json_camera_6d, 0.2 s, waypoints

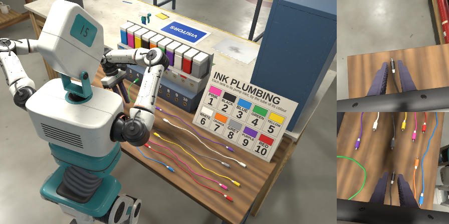R -221 -47 1465, 28 83 48, -56 55 -62, 26. L -572 -206 1669, -34 52 79, 60 -53 60, 26. Base. Camera 1071, 3 -73 -69
{"right": {"position": [-0.221, -0.047, 1.465], "rotation": [0.777, 0.098, -0.621, -0.562, 0.553, -0.616], "gripper": 0.026}, "left": {"position": [-0.572, -0.206, 1.669], "rotation": [-0.730, -0.671, 0.129, 0.595, -0.532, 0.602], "gripper": 0.026}, "base": [0.000, 0.000, 0.000]}

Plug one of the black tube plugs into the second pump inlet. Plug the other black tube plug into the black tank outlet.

{"right": {"position": [-0.224, -0.024, 1.479], "rotation": [0.752, 0.131, -0.646, -0.604, 0.530, -0.595], "gripper": 0.026}, "left": {"position": [-0.572, -0.206, 1.669], "rotation": [-0.730, -0.671, 0.129, 0.595, -0.531, 0.603], "gripper": 0.026}, "base": [0.000, 0.000, 0.000]}
